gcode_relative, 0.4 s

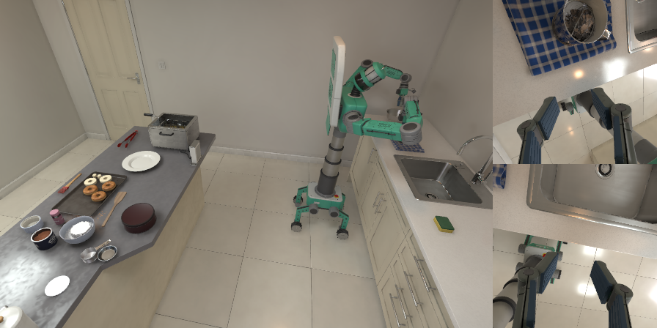R 372 -219 291, 18 0 -98, 0 -100 0, 43. L 484 299 286, 1 -35 -94, 0 -94 35, 42. Base. Camera -387 -1953 1107, -16 80 -58, 98 20 1

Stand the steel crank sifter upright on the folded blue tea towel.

T1 G91 G1 X-0.1 Y0.5 Z0.1
T2 G91 G1 X-35.1 Y20.2 Z29.8
